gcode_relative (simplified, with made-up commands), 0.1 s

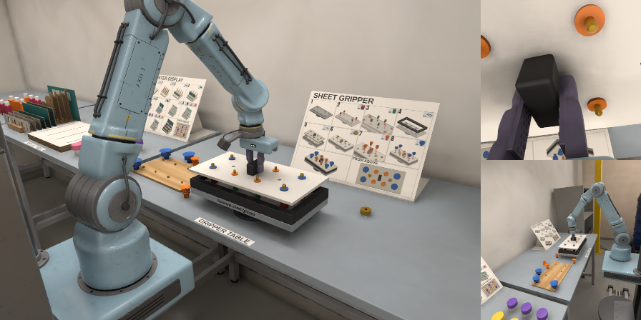R 477 -43 985, 0 0 -100, -1 100 0, 24. Base. Camera -243 -644 1370, 69 62 -37, 66 -75 -4

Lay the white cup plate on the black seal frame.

G91 G1 X0.1 Y0.2 Z-2.2 A0.0 B0.0 C0.0 S11.6
